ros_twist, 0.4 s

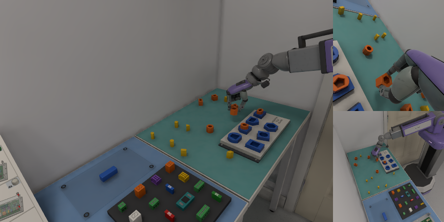R 656 -85 821, 2 0 -100, 88 47 2, 7, tips 15 27 122, 15 66 123, 7 32 70, -8 29 64, -17 31 56. Base. Camera 280 704 1272, 63 -62 -47, -72 -69 -6

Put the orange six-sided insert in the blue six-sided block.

twist: {linear: {x: -0.240, y: -0.050, z: -0.003}, angular: {x: 0.00, y: -0.02, z: 0.89}}
gripper: {position: 0.000}
thumb: {thumb_x: 0.000, thumb_y: 0.000, thumb_z: 0.000}
index: {index_x: 0.000, index_y: 0.000, index_z: 0.000}
middle: {middle_x: 0.000, middle_y: 0.000, middle_z: 0.000}
ring: {ring_x: 0.000, ring_y: 0.000, ring_z: 0.000}
little: {little_x: 0.000, little_y: 0.000, little_z: 0.000}
cmd_vel: {linear: {x: 0.000, y: 0.000}, angular: {z: 0.000}}
